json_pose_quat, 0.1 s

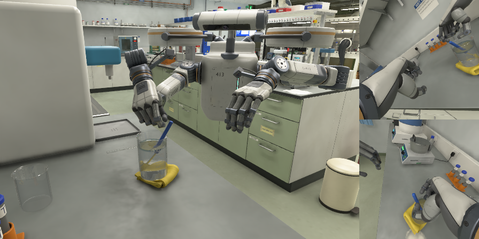R 576 -129 171, -9 41 -91, 98 21 -1, 17, tips 17 24 107, 17 69 108, 6 43 74, -10 40 66, -22 39 59. L 568 63 185, 36 -18 -91, -81 42 -40, 36, tips 15 -21 124, 21 -72 125, 4 -73 125, -12 -73 122, -28 -75 110. Camera 1181 73 402, -92 -24 -32, -26 97 1
{"right": {"position": [0.576, -0.129, 0.171], "rotation": [0.170, -0.615, -0.758, -0.135], "gripper": 0.017, "thumb": [0.017, 0.024, 0.107], "index": [0.017, 0.069, 0.108], "middle": [0.006, 0.043, 0.074], "ring": [-0.010, 0.040, 0.066], "little": [-0.022, 0.039, 0.059]}, "left": {"position": [0.568, 0.063, 0.185], "rotation": [0.111, -0.508, 0.836, -0.175], "gripper": 0.036, "thumb": [0.015, -0.021, 0.124], "index": [0.021, -0.072, 0.125], "middle": [0.004, -0.073, 0.125], "ring": [-0.012, -0.073, 0.122], "little": [-0.028, -0.075, 0.110]}}

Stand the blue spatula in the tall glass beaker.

{"right": {"position": [0.578, -0.143, 0.196], "rotation": [0.170, -0.615, -0.758, -0.134], "thumb": [0.017, 0.024, 0.106], "index": [0.017, 0.070, 0.108], "little": [-0.021, 0.039, 0.060]}, "left": {"middle": [0.004, -0.072, 0.125], "little": [-0.028, -0.074, 0.110]}}
